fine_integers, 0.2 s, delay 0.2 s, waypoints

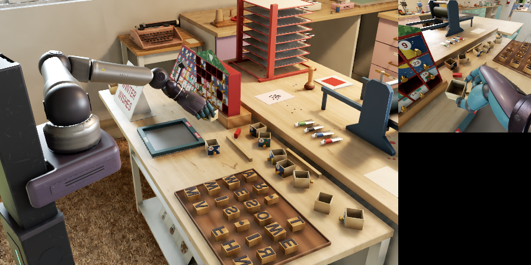R 632 95 96, 58 8 -81, 13 -99 0, 24, tips 15 19 124, 15 72 126, 6 45 63, -10 43 55, -22 41 51. Base. Camera -316 -928 788, 58 65 -49, 74 -67 -3
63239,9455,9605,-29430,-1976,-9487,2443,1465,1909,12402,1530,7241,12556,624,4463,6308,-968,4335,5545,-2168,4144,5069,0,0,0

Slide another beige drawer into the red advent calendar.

64221,11268,8605,-30192,1729,-9776,951,1544,3090,12215,1649,6089,12348,623,4413,6373,-980,4361,5527,-2116,4101,5158,9,-45,-4
